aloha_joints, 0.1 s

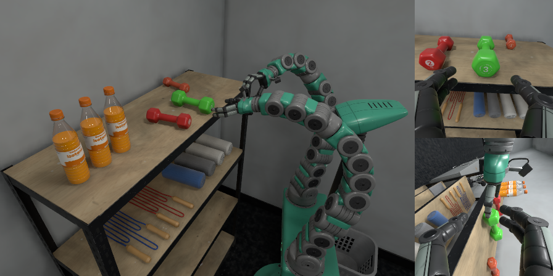R joints -28 -5 12 13 10 27 -24, 414 -68 1575, 53 77 -36, 30 23 93, 55, tips 0 -37 145, 12 36 146, -12 36 146. L joints -4 -6 -7 18 25 17 82, 511 37 1548, 92 -25 -29, -26 -96 0, 97, tips 0 58 145, 12 -57 147, -12 -57 147. Camera 324 1015 2061, 21 -80 -56, -97 -25 0
[-0.063, -0.102, -0.120, 0.322, 0.430, 0.295, 1.439, 0.77, 0.000, 0.058, 0.145, 0.012, -0.057, 0.147, -0.012, -0.057, 0.147, -0.483, -0.094, 0.210, 0.233, 0.168, 0.477, -0.419, 0.44, 0.000, -0.037, 0.145, 0.012, 0.036, 0.146, -0.012, 0.036, 0.146]

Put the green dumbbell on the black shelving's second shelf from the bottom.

[-0.068, -0.093, -0.127, 0.321, 0.436, 0.286, 1.442, 0.72, 0.000, 0.051, 0.146, 0.012, -0.053, 0.147, -0.012, -0.053, 0.147, -0.483, -0.094, 0.210, 0.233, 0.168, 0.477, -0.418, 0.44, 0.000, -0.037, 0.146, 0.012, 0.036, 0.146, -0.012, 0.036, 0.146]
